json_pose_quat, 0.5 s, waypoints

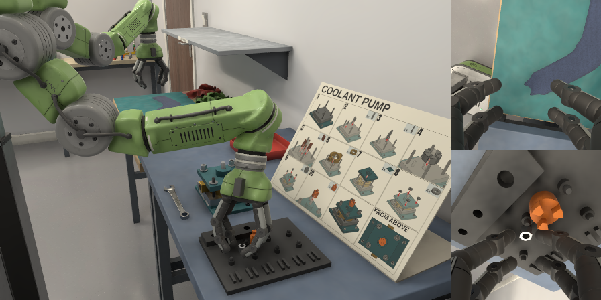R 477 -296 32, -18 -29 -94, 85 -53 0, 21, tips 19 -19 147, 18 19 147, -18 19 147, -18 -19 147. L 296 561 170, 0 0 -100, 92 39 0, 55, tips 19 35 146, 18 -36 146, -18 -35 147, -18 35 146. Base. Camera 369 -899 481, 13 92 -38, 99 -14 -1
{"right": {"position": [0.477, -0.296, 0.032], "rotation": [0.085, 0.861, 0.477, -0.154], "gripper": 0.021, "thumb": [0.019, -0.019, 0.147], "index": [0.018, 0.019, 0.147], "middle": [-0.018, 0.019, 0.147], "ring": [-0.018, -0.019, 0.147]}, "left": {"position": [0.296, 0.561, 0.170], "rotation": [0.000, -0.554, -0.833, 0.000], "gripper": 0.055, "thumb": [0.019, 0.035, 0.146], "index": [0.018, -0.036, 0.146], "middle": [-0.018, -0.035, 0.147], "ring": [-0.018, 0.035, 0.146]}, "base": [0.000, 0.000, 0.000]}

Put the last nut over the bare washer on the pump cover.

{"right": {"position": [0.476, -0.296, 0.032], "gripper": 0.009, "thumb": [0.019, -0.013, 0.147], "index": [0.018, 0.012, 0.147], "middle": [-0.018, 0.014, 0.147], "ring": [-0.018, -0.014, 0.147]}}
